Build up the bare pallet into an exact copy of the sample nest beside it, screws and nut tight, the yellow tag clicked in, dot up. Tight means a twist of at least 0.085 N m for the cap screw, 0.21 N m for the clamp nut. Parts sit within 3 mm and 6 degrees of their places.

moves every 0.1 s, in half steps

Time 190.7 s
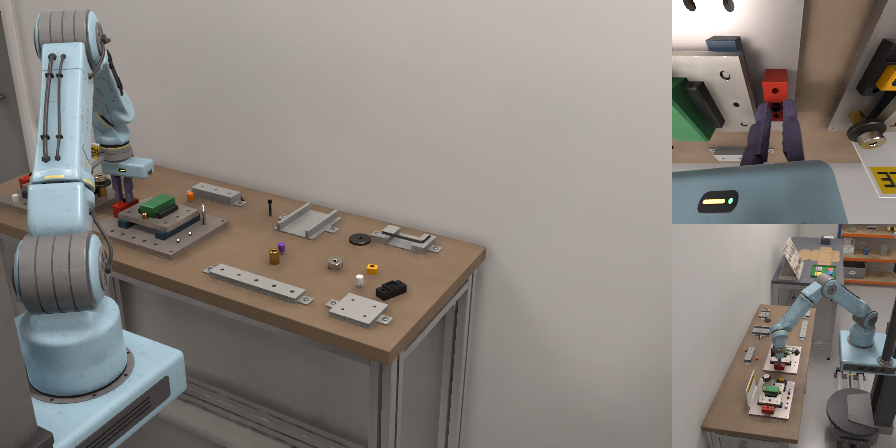C526 R382674642500600500405500530014e388573577

R500500494500398500500
R502500495500398500500
R502500495500398500500
R502500495500398500500e526500500
R504500494500398500500
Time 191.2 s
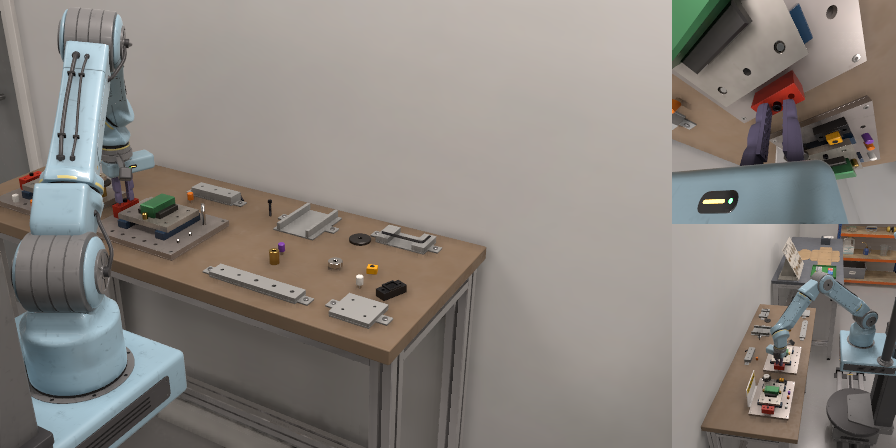C526 R382674640500600500421500438014e398573578

R504500494500398500500
R507502495500398500500
R506502498500398500500
R507500502500398500500
R507500502500398500500
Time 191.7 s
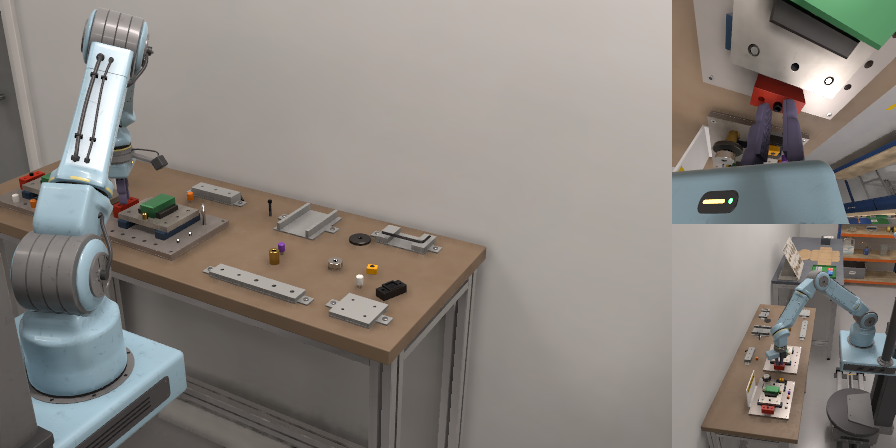C526 R384674640501600500516500401014e407575579

R507500502500398500500
R505500502501398502500
R506500504501410502500
R504500505500428500500
R501500502500458500500
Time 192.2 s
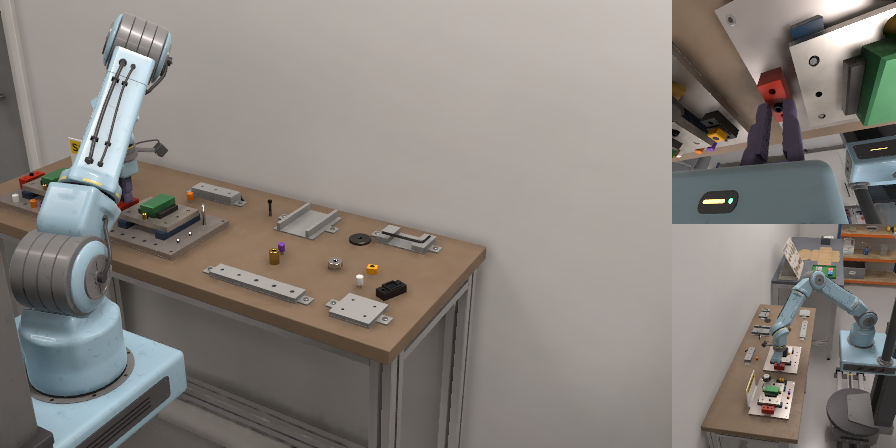C526 R385674640500600500582500443014e415577580

hold
hold
R500500500
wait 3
R499500503
R497500503500500500486
hold
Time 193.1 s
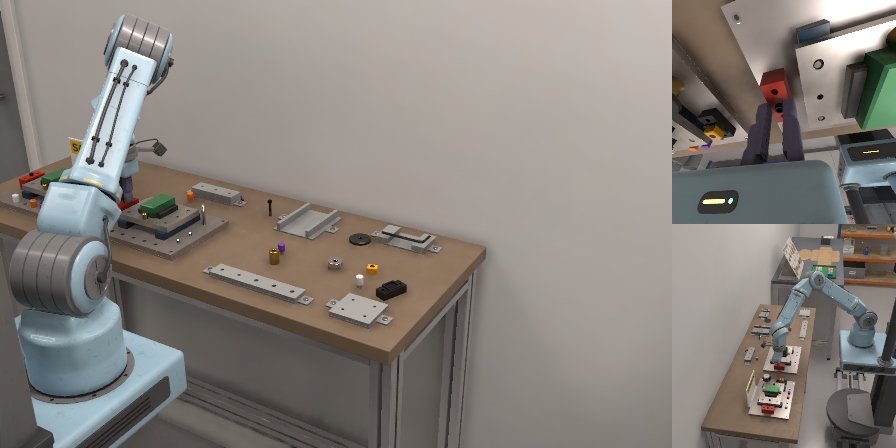C526 R385674641500600500583500445014e416578580

hold
hold
hold
hold
hold
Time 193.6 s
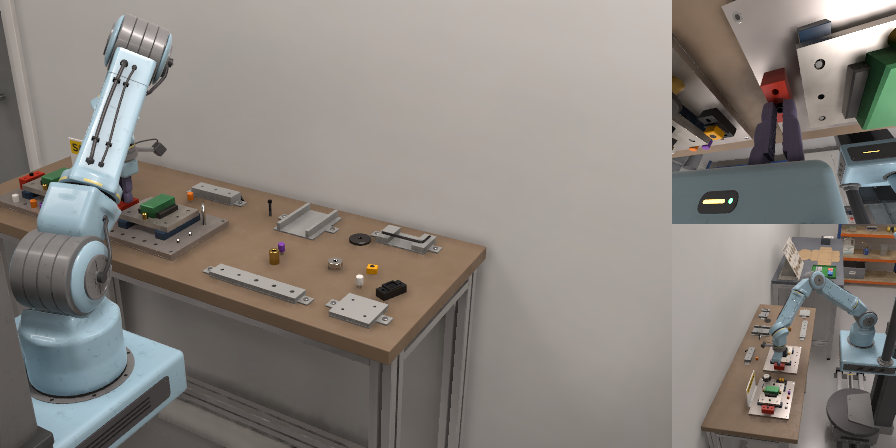C526 R385674641500600500583500445008e416578580

hold
R500500500500504500500
R499500498500530500500
R497500497500560500500
R497500497500582500500
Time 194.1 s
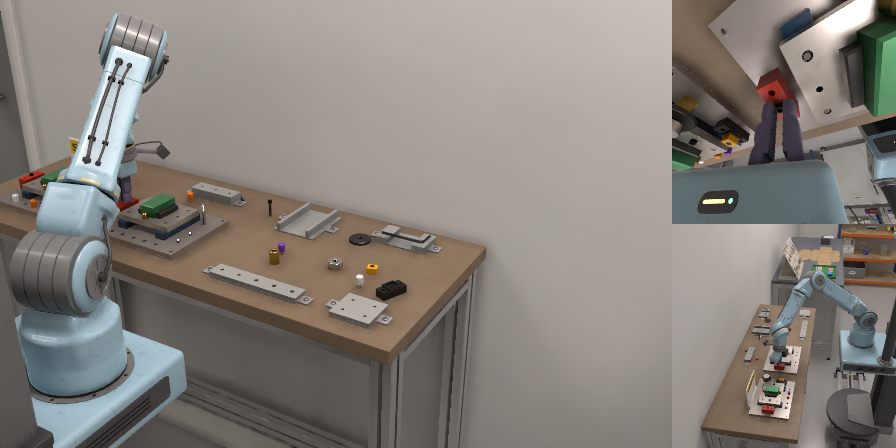C526 R385674641500600500569500428008e414577580

R495500498500596500500
R495500498500602500500
R493500498500604500500
R494500500500604500500
R492500501500604500500
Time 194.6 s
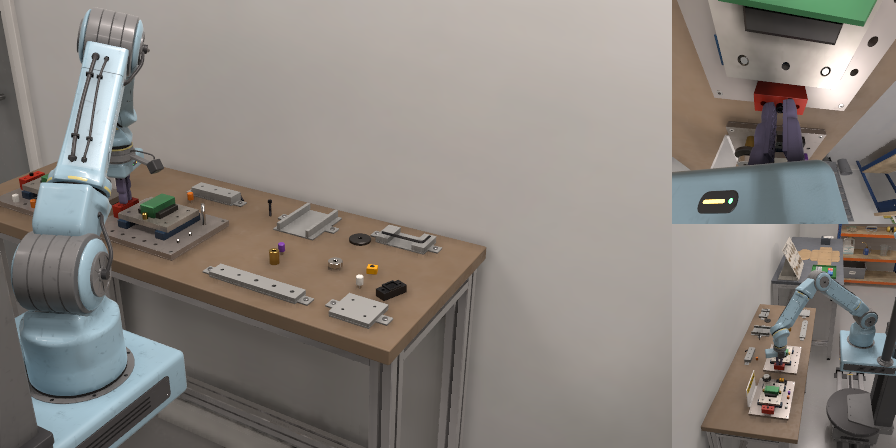C526 R384674640500600500482500402008e405574578

R493500503500602500500
R493500505500602500500
R493500505500602500500
R496500506500602500500
R497500508500602500500
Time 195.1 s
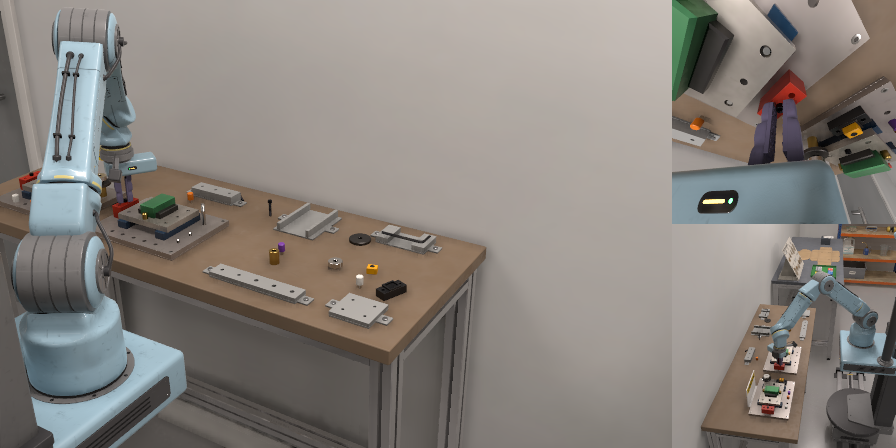C526 R383674640500600500405500469008e395573578

R497500508500604500500
R499500509500602500500
R499500509500602500500
R501500508500604500500
R501498508502602499500
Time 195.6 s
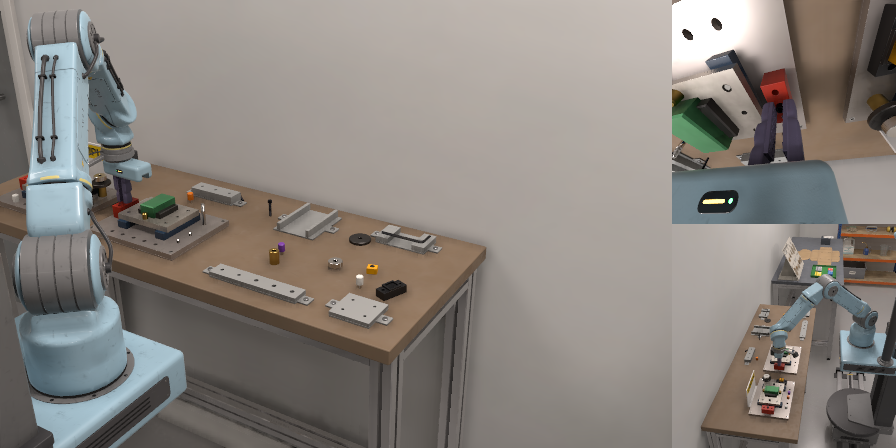C526 R383675642500600499421500562008e386574577

R503498507502602499500
R505498507500602500500
R504498505500602500500
R506498504502602499500
R506498504502602499500
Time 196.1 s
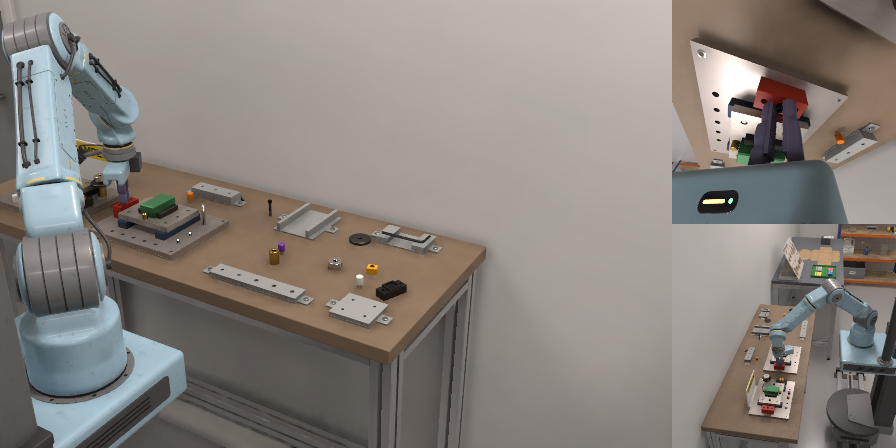C526 R383675642500600500506500600008e376576577

R507500502500604500500
R507498502500602500500
R506498500500604500500
R506498498499602498500
R506498498499602498500
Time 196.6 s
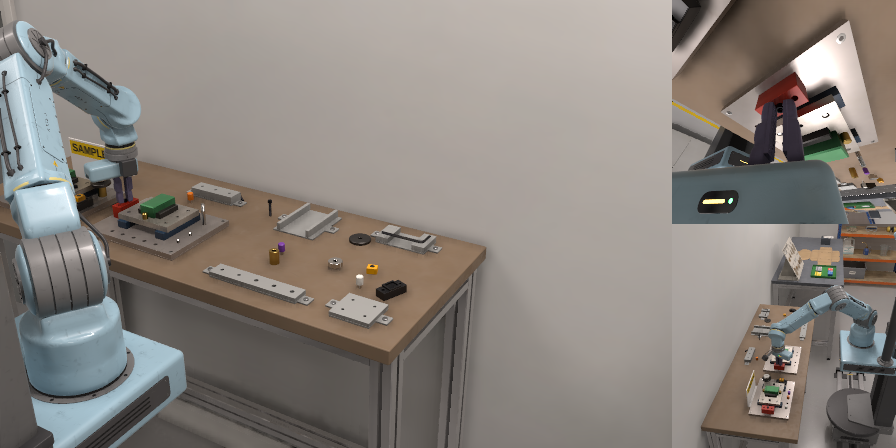C526 R384675642499600500581501559008e365580576

R505498496502602499500
R502498495502600499500
R502498495499588498500
R500498496499572498500
R501498497500542500500
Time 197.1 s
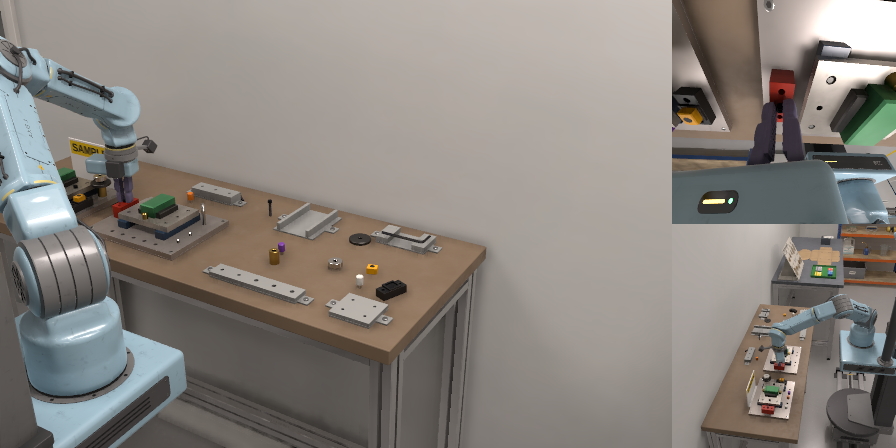C526 R385675641500600500597500476008e355586575

R501498497500514500500
hold
hold
hold
R502498499500498500515
R502496499500498500505
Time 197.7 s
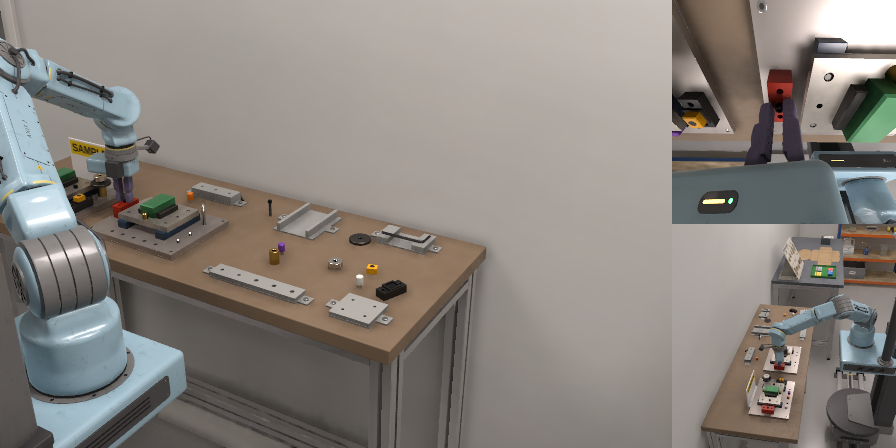C526 R385674641500600500596500470015e354586575

R501498497
R502500499499494498500
R503500501500470500500
R501500504500440500500
R502500506500418500500
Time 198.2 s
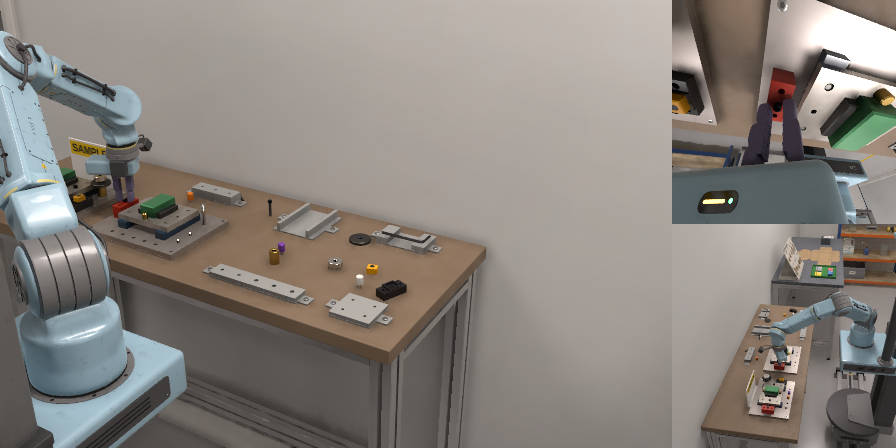C526 R385674641500600500600500501013e357584575

R498500507500404500500
R498500507500398500500
R498500505500398500500
R496500506500398500500
R495500504500398500500
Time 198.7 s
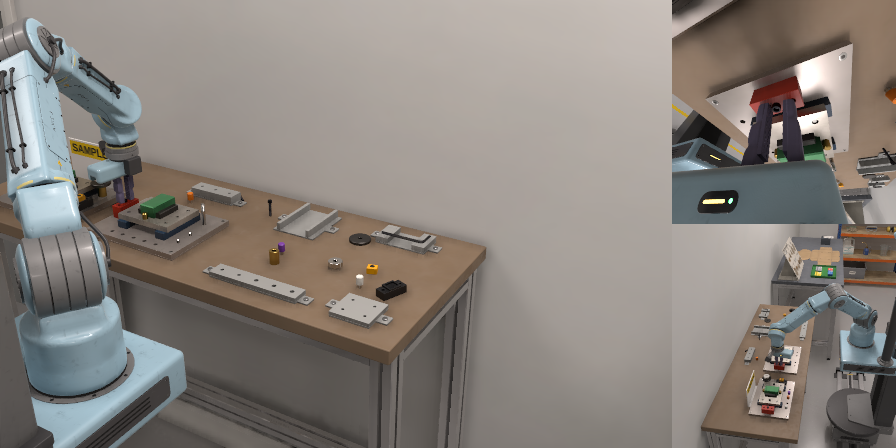C526 R385674643500600500556500583013e368579576

R495500504500398500500
R494500502500398500500
R494500500498398501500
R493498498500398500500
R493498498500396500500
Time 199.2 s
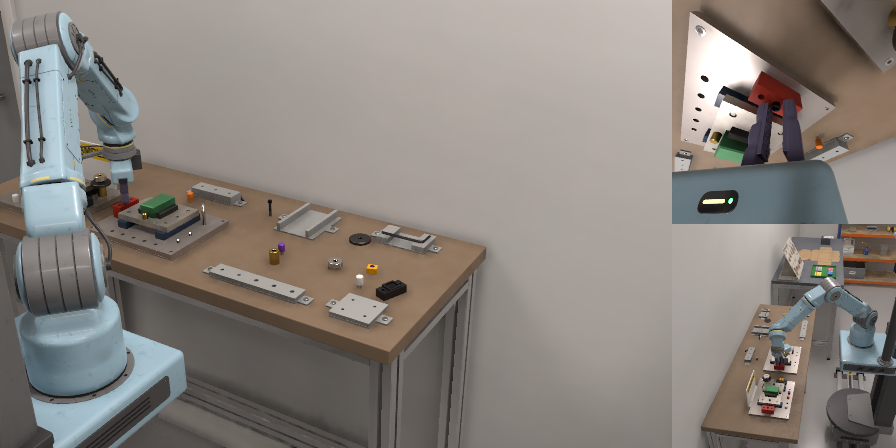C526 R383674643500600500463500593013e379575577

R494500496500398500500
R495500498500398500500
R496500495500400500500
R495500493500398500500
R497500493500398500500
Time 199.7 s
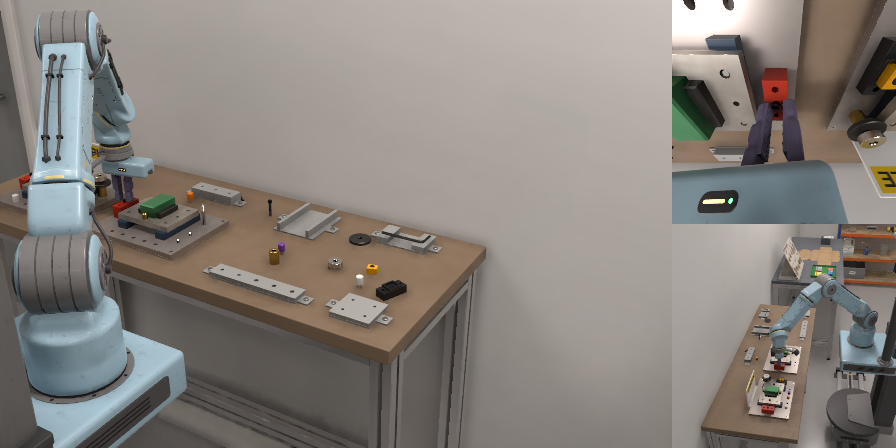C526 R382674642500600500402500521013e388574578

R500500494500398500500
R502500493500398500500
R503500492500398500500
R503500492500398500500
R504500494500398500500
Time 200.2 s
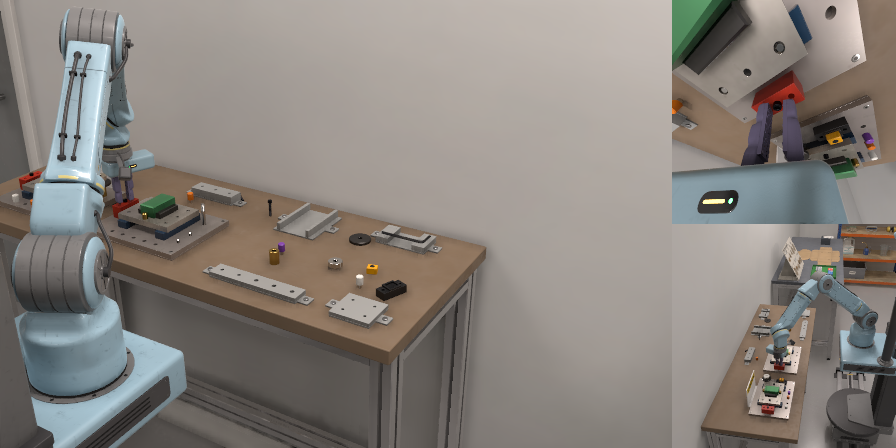C526 R382674640500600500427500431013e398573578

R505500496500398500500
R505500496500398500500
R506500498500398500500
R506500500500398500500
R507500502501396502500
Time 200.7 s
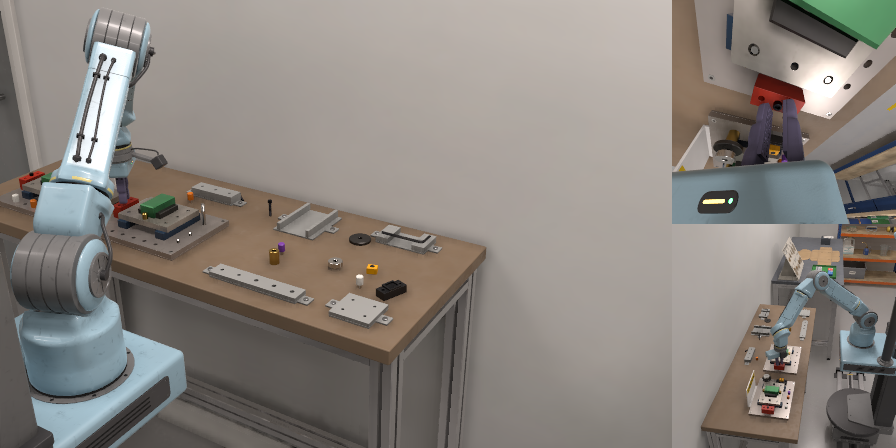C526 R384674639501600500506500400013e408575579

R507500502501398502500
R508500503500402500500
R506500504500410500500
R503500503500426500500
R503500501500458500500
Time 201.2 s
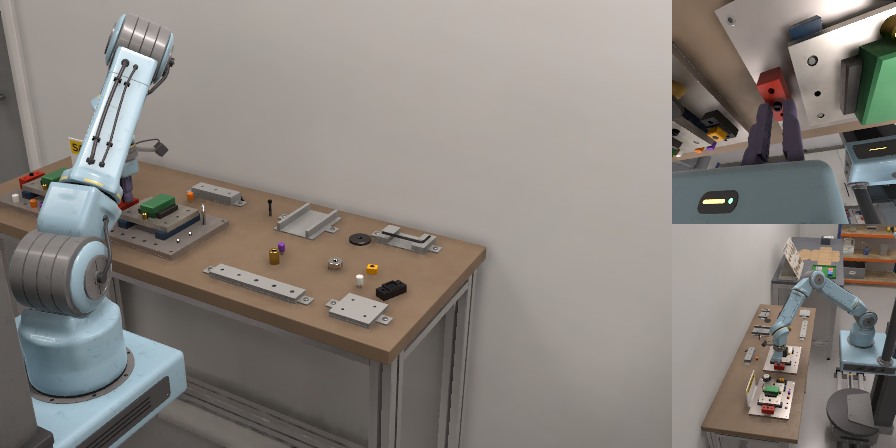C526 R385674640500600501582500443013e416578580

R501502502500486500500
hold
R500500500
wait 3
R496502501
R494502500500500500486
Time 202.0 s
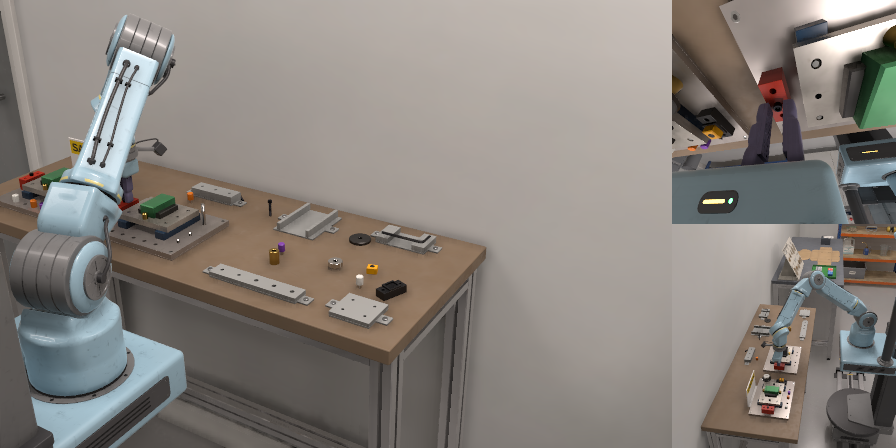C526 R385674640500600501584500445013e417578580

hold
hold
hold
hold
hold
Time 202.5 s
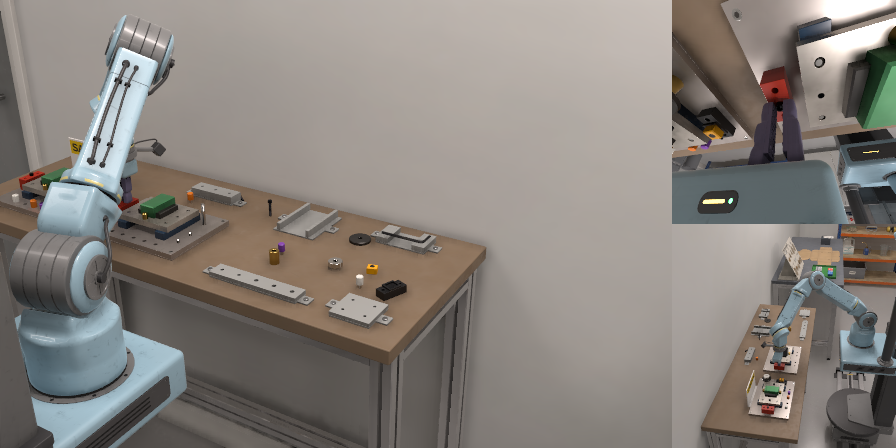C526 R385674640500600501584500445008e416578580

hold
hold
R500500500500506500500
R499500498500530500500
R497500499500558500500
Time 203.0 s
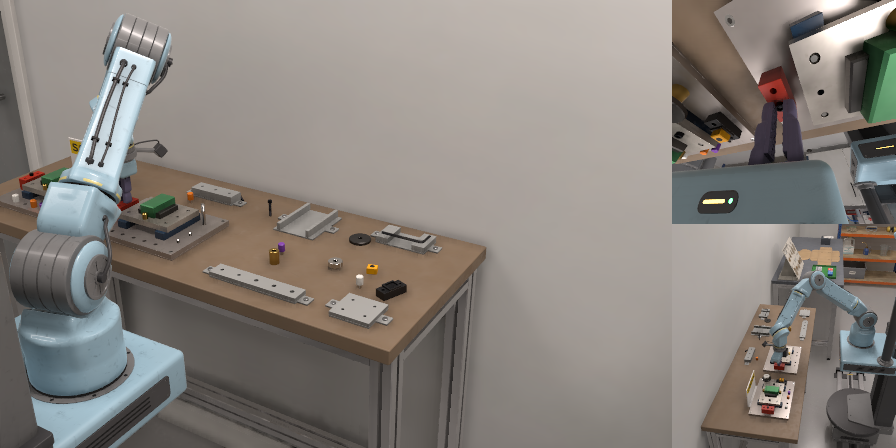C526 R384674640500600500574500433008e415578580

R497500497500582500500
R497500497500598500500
R497500497500602500500
R495500498500602500500
R495500498500602500500
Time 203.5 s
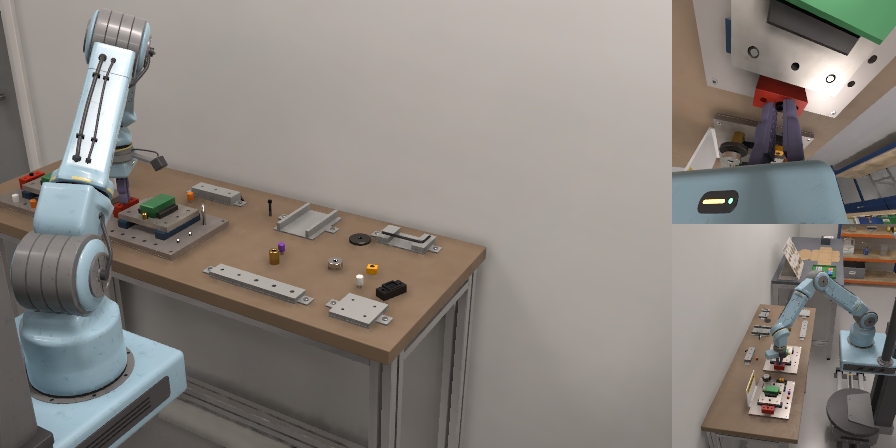C526 R384674640500600500491500400008e408575579

R496500500500602500500
R496500500500602500500
R496500500500602500500
R496500501498604501500
R494500502498604501500
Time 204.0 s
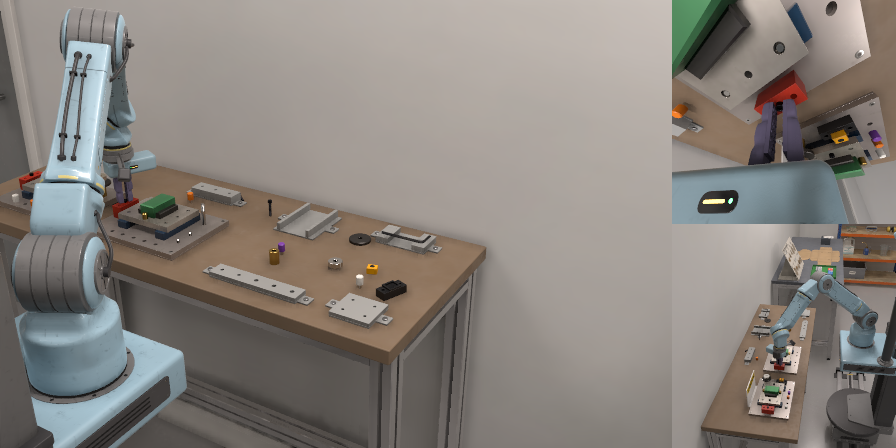C526 R383674641500600500413500451008e398573578

R497500503497602499500
R497500503500602500500e454502497
R497500503500602500500
R497500503500602500500
R499500503498602501500
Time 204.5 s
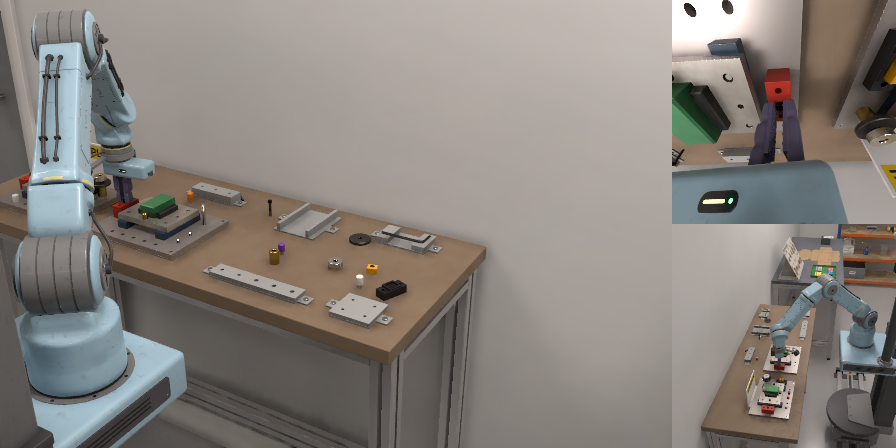C526 R383675642500600500411500545008e387573577

R499500503498602501500
R501500502500602500500
R501500502500602500500
R503500501500602500500
R503500501500602500500
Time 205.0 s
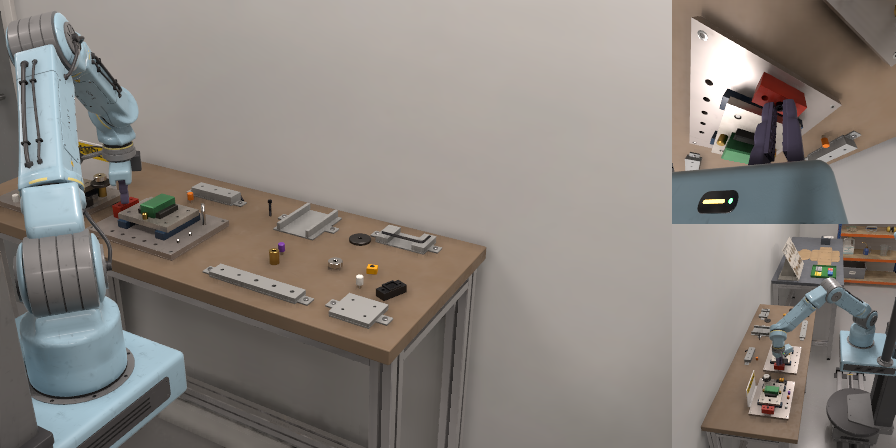C526 R384675642500600500487500599008e377575576

R503500501500602500500
R504500500501604502500
R504500499501602502500
R504500499500602500500
R504500499500604500500
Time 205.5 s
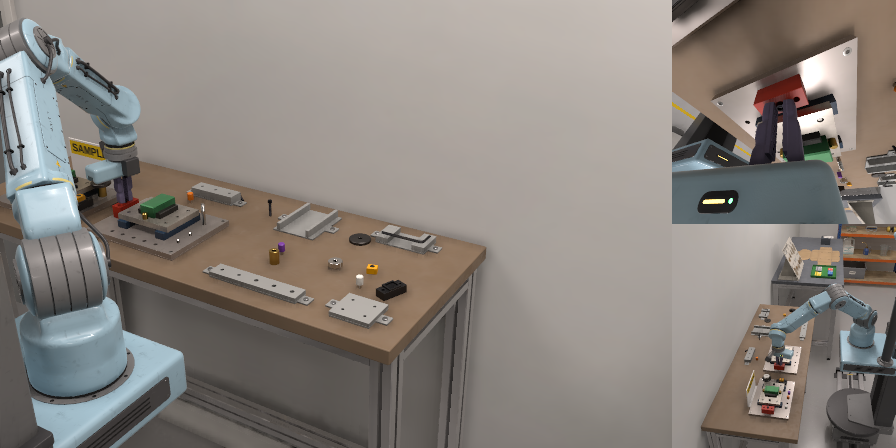C526 R384674642500600500574500567008e367579576

R503500497500604500500
R502500495500604500500
R500500496500600500500
R501502497500590500500
R501502497500572500500
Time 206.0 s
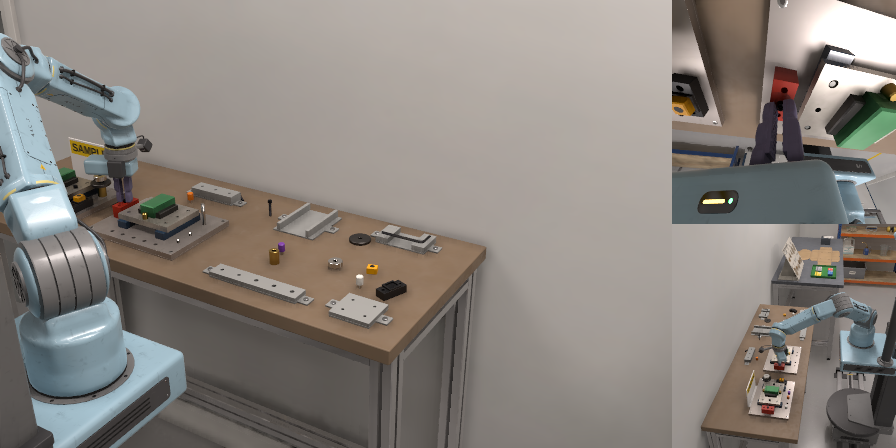C526 R385674641499600500598501483007e356585575

R501502497499542498500
hold
hold
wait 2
R502500499500500500514
R504500499500500500506
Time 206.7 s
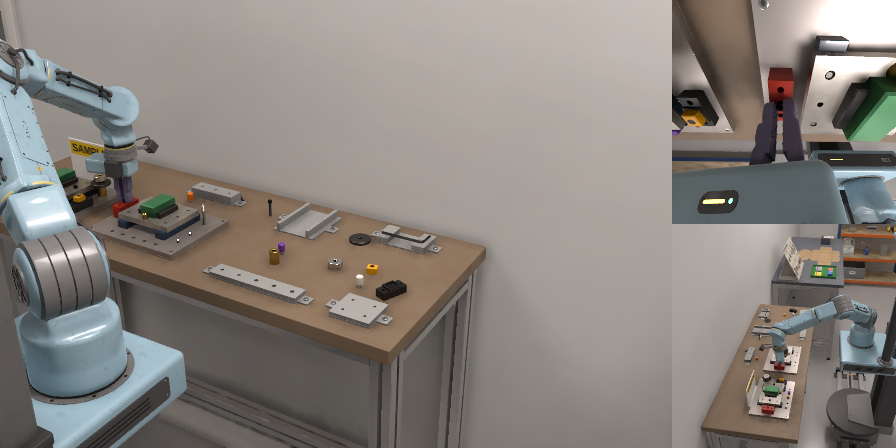C526 R385674641500600500596500471008e354586575

R506500498
R504500499500496500500
R503500501500470500500
R502500506500440500500
R501498508500418500500
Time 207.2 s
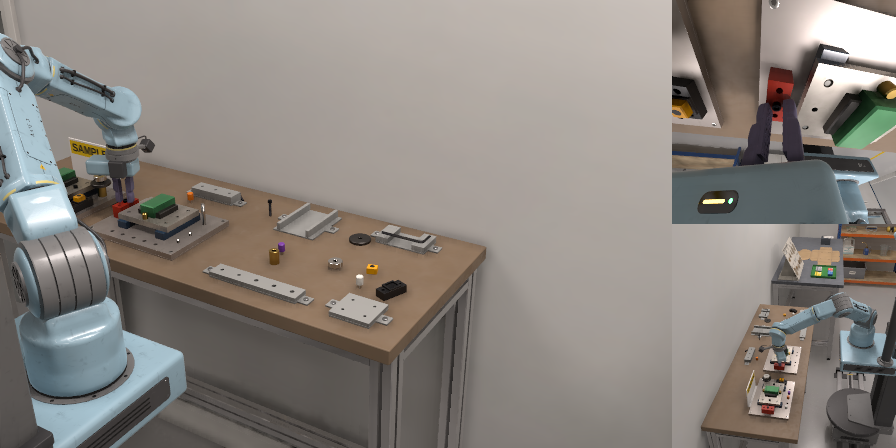C526 R386674641500600500599500486013e357584575

R498500507500404500500
R497500508500398500500
R496500506500398500500
R496498506500396500500
R495500504500398500500
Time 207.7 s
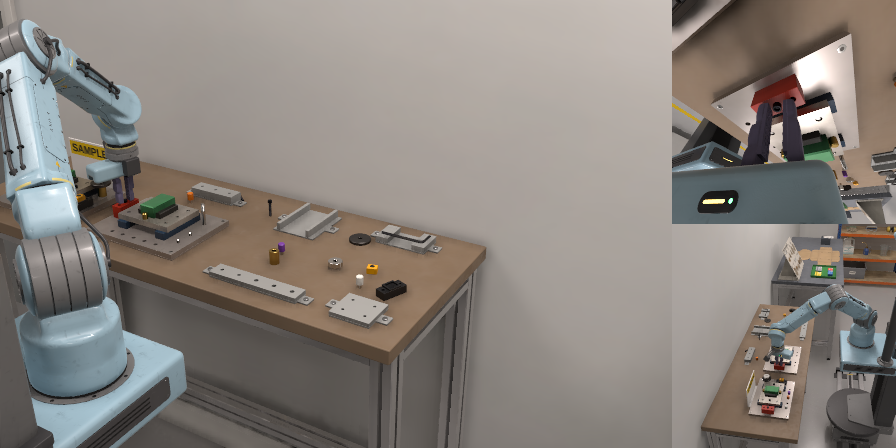C526 R385674642500600500571500570014e368579576

R494500502500398500500
R492500501498398501500
R494498500498398501500
R494500500500400500500
R492500497500398500500
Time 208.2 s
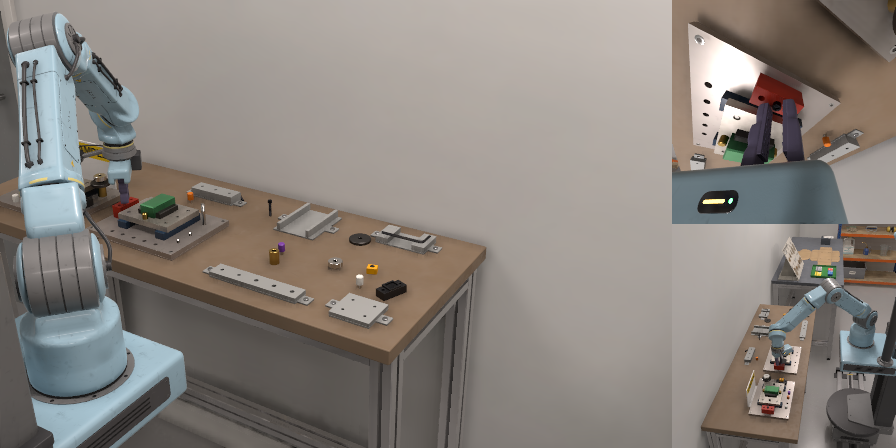C526 R383674643500600500472500596014e379576577

R494500496500396500500
R496498495500398500500
R498500494500400500500
R498500494500398500500
R498500494500396500500
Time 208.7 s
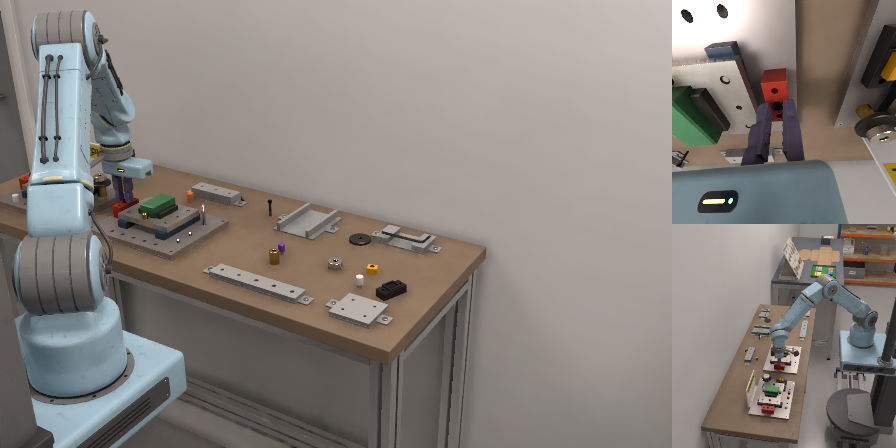C526 R382674642500600500405500531014e388574577

R497500493500398500500
R499500492500398500500
R504500494500398500500
R504500494500398500500
R504502494500398500500
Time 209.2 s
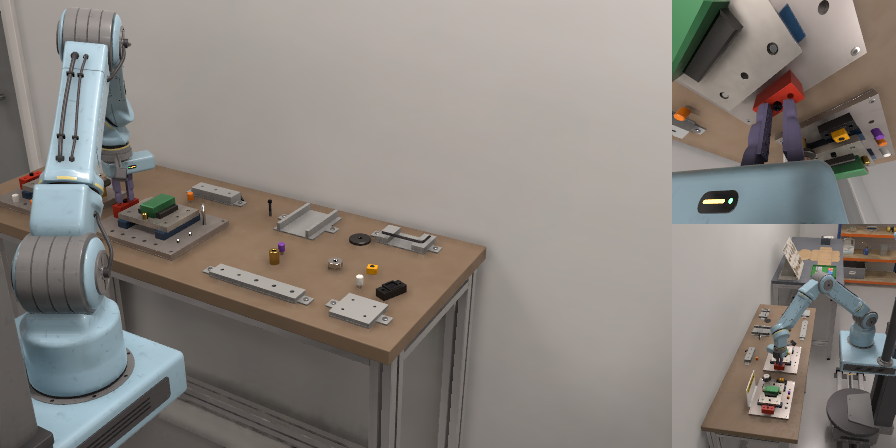C526 R382674640500600500421500438014e398573578

R507500495500398500500
R507500497500398500500
R506500498500400500500
R506500500500400500500
R507500502500398500500
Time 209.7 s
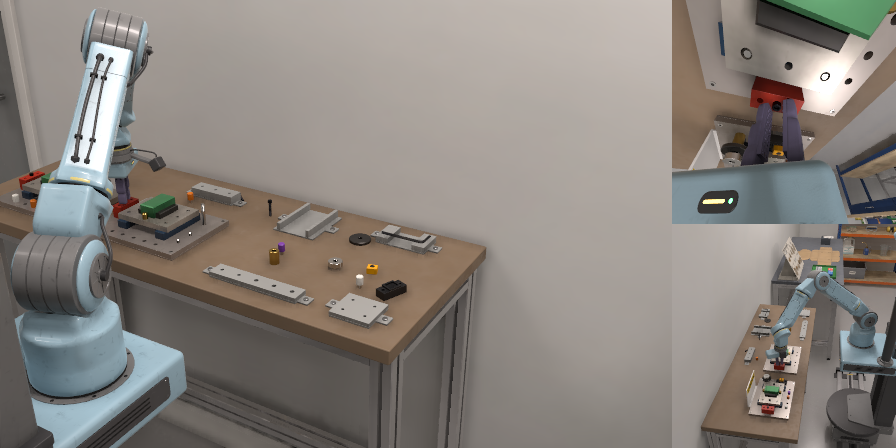C526 R384674639501600500506500400014e408575578

R507500502500396500500
R505500502500400500500
R504500505498412501500
R503500503498428501500
R503500501501458502500
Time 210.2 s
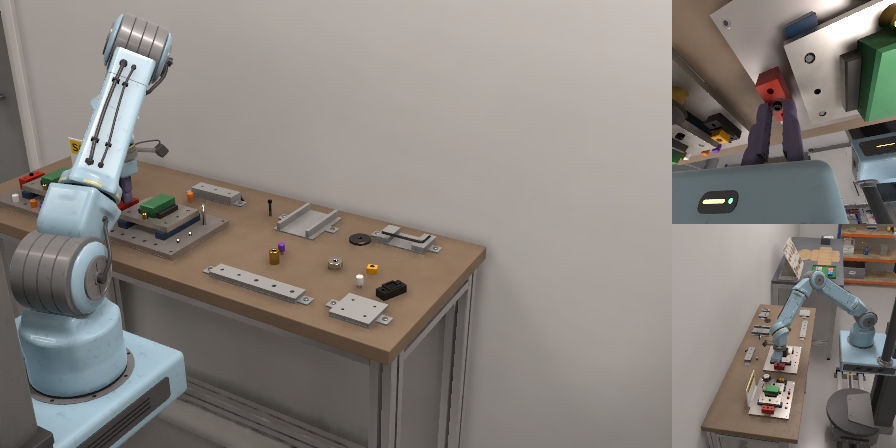C526 R385674640501600500580500440013e416578580

R500500500501486502500
hold
hold
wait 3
R498502501
R497504503500500500486
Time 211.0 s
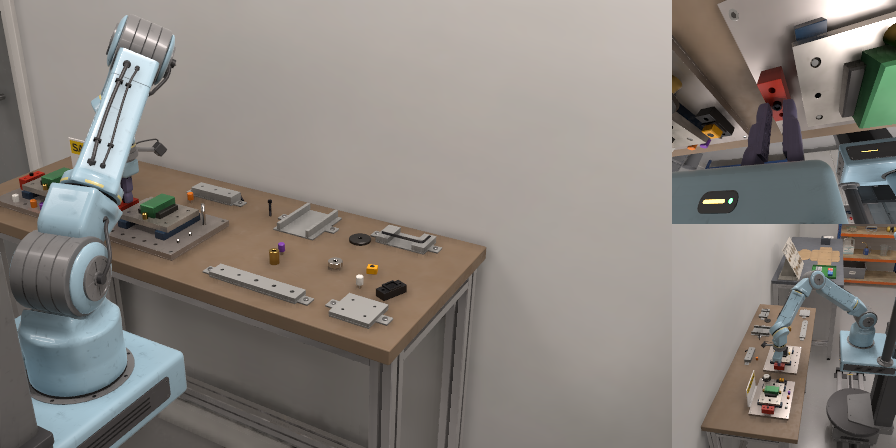C526 R385674640500600500584500445013e417578580

hold
hold
hold
hold
hold
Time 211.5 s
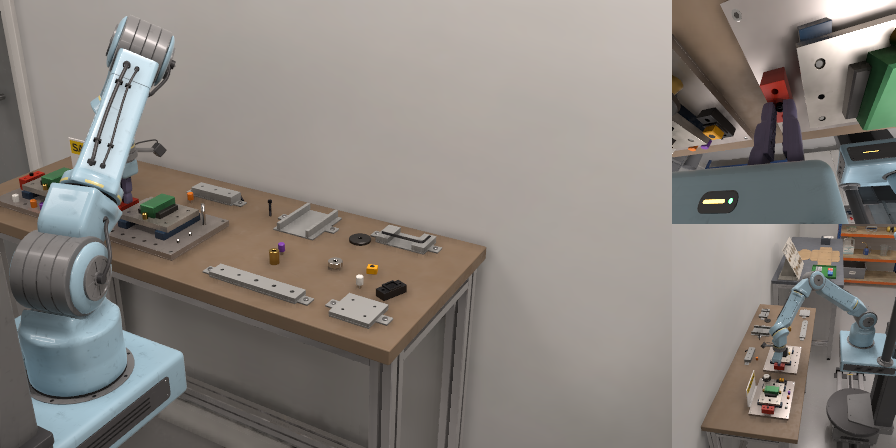C526 R385675641500600500584500445008e417579580

hold
hold
R500500500499506498500
R499500498499530498500
R499500498500560500500
